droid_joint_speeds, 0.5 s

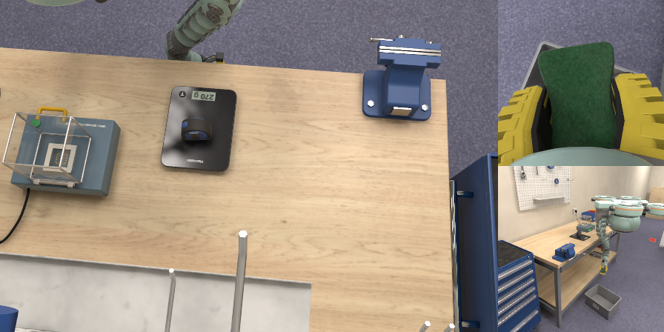R joints 69 -1 17 5 59 -25 -6, 160 9 559, 30 55 -78, 89 -46 1, 48. Torso joints 593. Camera 846 -388 1994, -25 17 -95, 64 77 -3

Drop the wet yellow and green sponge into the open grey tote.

[0.01, 0.01, 0.00, -0.01, -0.02, 0.00, -0.01, 0.48, -0.086]
